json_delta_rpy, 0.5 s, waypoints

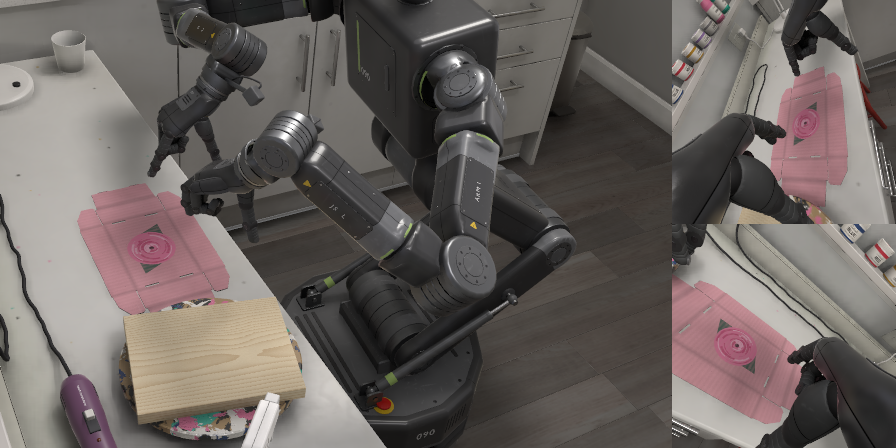R 472 9 867, 0 0 -100, 100 6 0, 72, tips 15 -12 123, 15 106 124, 6 44 74, -10 40 67, -22 39 60. L 480 229 915, 3 1 -100, -54 84 -1, 96, tips 15 9 123, 24 -103 125, 6 -104 126, -10 -40 67, -21 -39 60. Base. Camera 847 1210 1775, -39 -67 -63, -90 42 10

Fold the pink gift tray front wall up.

{"right": {"position": {"x": 0.0, "y": -0.1, "z": -0.1}, "thumb": {"thumb_x": -0.2, "thumb_y": 0.3, "thumb_z": 0.1}, "index": {"index_x": 0.3, "index_y": 0.0, "index_z": 0.5}, "middle": {"middle_x": 0.0, "middle_y": 0.0, "middle_z": -0.1}, "ring": {"ring_x": -0.5, "ring_y": -0.2, "ring_z": 0.1}, "little": {"little_x": 0.3, "little_y": -0.3, "little_z": 0.5}}, "left": {"position": {"x": 63.7, "y": -67.7, "z": -77.3}, "rotation": {"roll": 0.3, "pitch": -1.1, "yaw": -25.4}, "thumb": {"thumb_x": 0.0, "thumb_y": 0.1, "thumb_z": 0.0}, "index": {"index_x": -0.8, "index_y": 0.4, "index_z": -0.3}, "middle": {"middle_x": 0.0, "middle_y": 0.2, "middle_z": 0.0}, "ring": {"ring_x": 0.1, "ring_y": -0.1, "ring_z": 0.3}, "little": {"little_x": 0.3, "little_y": 0.0, "little_z": 0.0}}}
